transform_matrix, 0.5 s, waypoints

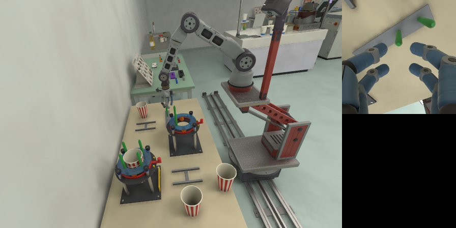R 769 -73 121, 1 0 -100, -49 -87 0, 32, tips 19 -24 147, 18 24 146, -18 24 147, -18 -24 146. Base. Camera 739 1102 830, 1 -83 -56, -99 6 -11
matrix: 0.871 -0.491 0.008 0.769 -0.491 -0.871 -0.003 -0.073 0.009 -0.001 -1.000 0.121; gripper: 0.032; thumb: 0.019 -0.024 0.147; index: 0.018 0.024 0.146; middle: -0.018 0.024 0.147; ring: -0.018 -0.024 0.146
base: 0.000 0.000 0.000

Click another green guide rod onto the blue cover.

matrix: 0.871 -0.491 0.007 0.768 -0.491 -0.871 -0.003 -0.072 0.008 -0.001 -1.000 0.076; gripper: 0.008; thumb: 0.019 -0.012 0.147; index: 0.018 0.012 0.146; middle: -0.018 0.014 0.147; ring: -0.018 -0.012 0.146
